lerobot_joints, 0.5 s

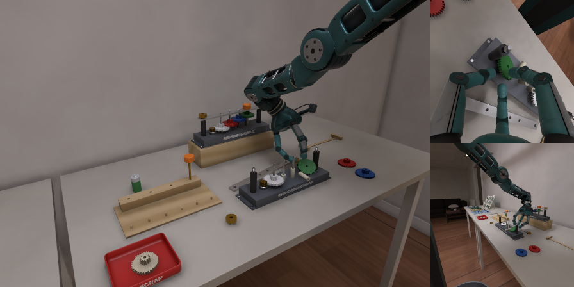R joints -7 43 25 -38 -95 -109, 443 -24 866, -61 -5 -79, -27 95 14, 27, tips 0 -22 152, 19 11 153, -19 11 152. Torso joints 779. Base. Camera -151 546 1257, 83 -39 -40, -44 -90 -3
{"j1.pos": -6.6, "j2.pos": 43.2, "j3.pos": 24.9, "j4.pos": -38.0, "j5.pos": -94.9, "j6.pos": -109.3, "grip.pos": 18, "thumb_x.pos": 0.0, "thumb_y.pos": -21.9, "thumb_z.pos": 151.9, "index_x.pos": 18.7, "index_y.pos": 10.8, "index_z.pos": 152.6, "middle_x.pos": -18.8, "middle_y.pos": 10.9, "middle_z.pos": 152.4, "t1.pos": 778.7, "forward.pos": 0.0, "left.pos": 0.0, "turn_left.pos": 0.0}

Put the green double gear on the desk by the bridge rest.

{"j1.pos": -6.7, "j2.pos": 38.9, "j3.pos": 31.0, "j4.pos": -38.1, "j5.pos": -96.4, "j6.pos": -110.4, "grip.pos": 18, "thumb_x.pos": 0.0, "thumb_y.pos": -22.0, "thumb_z.pos": 151.9, "index_x.pos": 19.4, "index_y.pos": 11.2, "index_z.pos": 152.6, "middle_x.pos": -19.1, "middle_y.pos": 10.3, "middle_z.pos": 152.5, "t1.pos": 777.8, "forward.pos": 0.0, "left.pos": 0.0, "turn_left.pos": 0.0}
